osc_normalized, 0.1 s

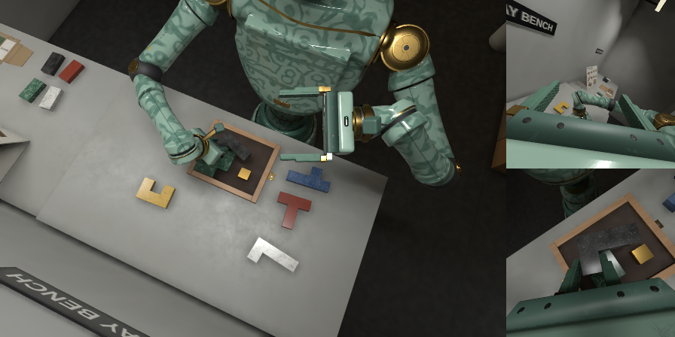R 369 -124 944, -48 18 -86, 36 93 0, 34. L 398 68 1312, 40 -91 -7, -88 -40 25, 110. Base. Camera 649 105 1823, -28 -11 -96, -40 92 1

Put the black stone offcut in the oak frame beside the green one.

[-0.031, -0.010, -0.013, -0.001, -0.001, 0.110, 1.00, 0.000, 0.000, 0.000, 0.000, 0.000, 0.000, -1.00, 0.000, 0.000, 0.000]
